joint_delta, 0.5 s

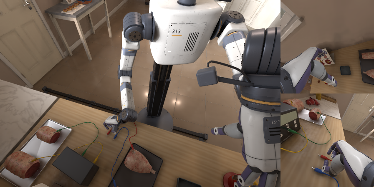R joints -14 12 -2 104 -29 -99 132, 337 -406 35, 28 -19 -94, -56 -83 0, 11, tips 18 28 106, 18 66 108, 6 43 74, -10 40 66, -21 39 59. L joints 79 -8 -38 75 21 -113 43, 623 -50 540, 0 0 -100, -100 0 0, 96, tips 15 12 123, 21 -106 124, 4 -106 125, -13 -107 122, -28 -104 102. Torso joints 920. Base. Camera 669 -250 848, -61 6 -79, 8 100 1

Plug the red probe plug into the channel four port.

R503501512430504568525501t500499500i500500500m500500500r500500500l500500499 L500501500501500500500500 B500500500
